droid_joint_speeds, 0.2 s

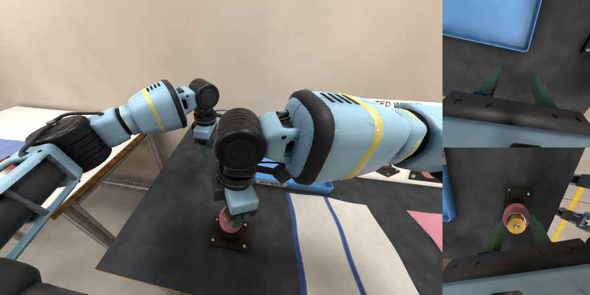R joints 130 11 -92 109 102 -86 163, 381 23 982, 0 0 -100, -92 -40 0, 48. L joints 116 23 -80 74 87 -98 -41, 599 138 967, 0 -1 -100, -100 2 0, 59. Torso joints 400. Base. Camera 201 16 1316, 77 14 -63, 18 -98 0

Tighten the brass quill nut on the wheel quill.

[0.00, 0.00, 0.00, 0.00, 0.00, 0.00, 0.00, 0.56, 0.00, 0.00, 0.00, 0.00, 0.00, 0.00, 0.00, 0.46, 0.000, 0.000, 0.000, 0.00]
